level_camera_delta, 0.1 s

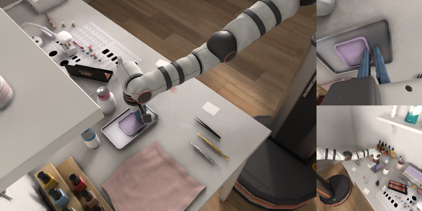R -113 719 481, 0 100 0, 73 0 68, 12. Camera 1477, -5 81 59, 100 7 0

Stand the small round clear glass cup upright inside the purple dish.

R500475508501501500540
